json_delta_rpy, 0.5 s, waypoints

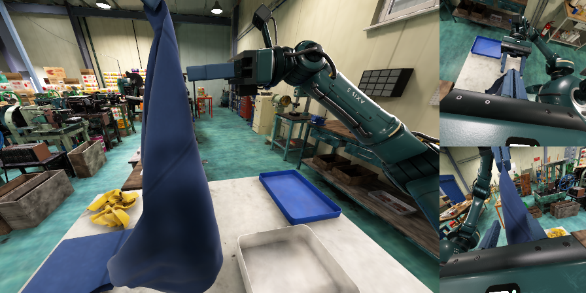R 414 -22 629, 0 100 -9, 100 0 0, 55. L 420 35 729, 0 -77 -64, -100 0 0, 3. Base. Head -10 24. Camera 120 -16 617, 90 -16 -41, -17 -98 0

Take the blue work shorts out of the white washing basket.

{"right": {"position": {"x": -1.2, "y": -42.2, "z": -2.0}, "rotation": {"roll": -0.1, "pitch": 0.0, "yaw": 0.1}}, "left": {"position": {"x": 0.7, "y": 3.7, "z": 2.6}, "rotation": {"roll": -0.2, "pitch": 0.0, "yaw": 0.0}, "grip": 0.00}}
